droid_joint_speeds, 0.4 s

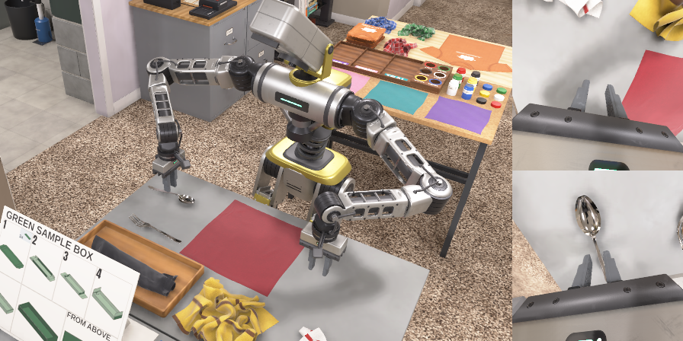R joints 64 72 -84 121 -108 78 137, 344 -295 863, 0 -1 -100, 100 7 0, 22. L joints 61 63 -64 108 78 -94 46, 416 305 927, 0 0 -100, 8 -100 0, 30. Torso joints 432. Base. Camera 1328 688 1952, -67 -44 -59, -58 81 5

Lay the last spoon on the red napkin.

[-0.09, -0.06, -0.04, -0.07, -0.09, -0.09, 0.01, 0.80, 0.00, 0.00, 0.00, 0.00, 0.00, 0.00, 0.00, 0.73, 0.000, 0.000, 0.000, 0.000]
